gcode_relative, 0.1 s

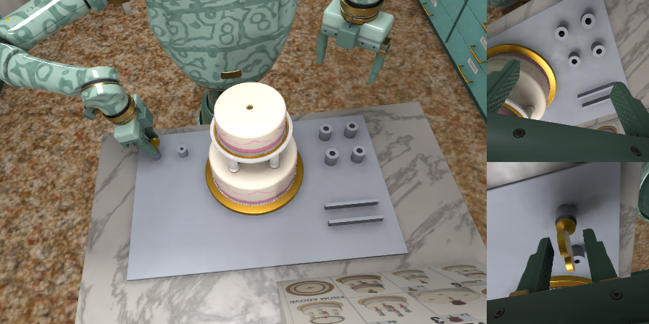R 381 -216 67, 0 22 -98, -100 5 1, 34. L 400 225 258, 0 0 -100, 64 77 0, 100. Base. Camera 925 -12 784, -54 1 -84, 12 99 -6

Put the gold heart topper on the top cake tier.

T1 G91 G1 X0.1 Y0.5 Z0.1 A0.0 B0.0 C0.0 S0.0
